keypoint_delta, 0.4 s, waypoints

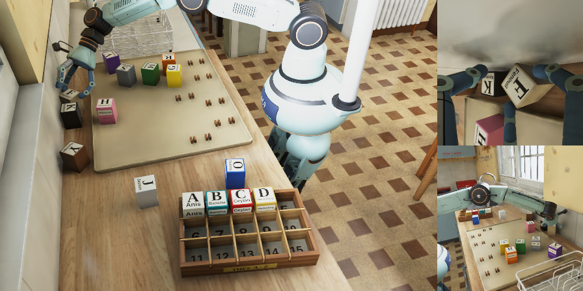R -497 678 1003, -37 62 -70, 29 79 54, 70, tips 0 -43 146, 37 22 146, -37 21 146. Base. Camera 764, 0 68 73, 100 0 0

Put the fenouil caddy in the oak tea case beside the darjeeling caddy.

R501502500499506504496495496t500502501i498499501m502499500 B500500500
